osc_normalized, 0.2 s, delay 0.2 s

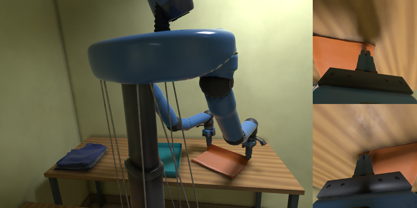R 610 -110 65, 1 2 -100, -100 -2 -1, 3. L 586 170 68, 1 -2 -100, 100 2 1, 3. Base. Camera -526 -614 746, 61 75 -25, 76 -64 -7

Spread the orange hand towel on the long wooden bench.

[-0.062, 0.002, 0.071, 0.000, -0.015, 0.000, 1.00, -0.063, -0.007, 0.068, 0.005, -0.029, 0.000, 0.99, 0.000, 0.000, 0.000]
